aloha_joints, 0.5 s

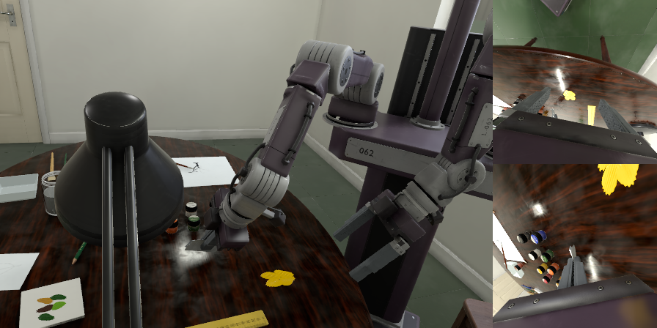R joints 4 70 69 -38 58 66, 479 -358 50, -20 -51 -84, 65 57 -50, 2. L joints -28 47 132 -33 -37 1, 381 -78 86, 31 -54 -79, 87 50 0, 110. Torso joints 655. Camera 1010 -33 543, -82 -39 -43, -46 88 9
[-0.480, 0.820, 2.304, -0.580, -0.653, 0.019, 1.00, 0.077, 1.227, 1.197, -0.667, 1.016, 1.145, 0.02, 0.655]

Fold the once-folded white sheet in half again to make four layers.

[-0.480, 0.821, 2.305, -0.581, -0.655, 0.018, 1.00, -0.036, 1.462, 0.895, -0.791, 1.295, 0.827, 0.00, 0.655]
